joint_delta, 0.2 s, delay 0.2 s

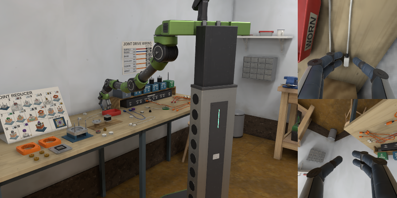R joints 23 3 138 -46 -80 -98, 491 -495 1093, 69 -41 -59, 34 91 -23, 23, tips 0 -20 145, 12 20 146, -12 20 146. L joints 16 45 45 -15 -51 -152, 754 432 837, 3 -4 -100, 79 61 0, 25, tips 0 22 145, 12 -20 146, -12 -20 147. Torso joints 599. Base. Camera -1358 964 1443, 89 -39 -24, -40 -91 0

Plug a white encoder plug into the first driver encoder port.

R499501499499500500501t500500500i500500500m500500500 L500502492499506502491t500495500i500504500m500506500 B500500500
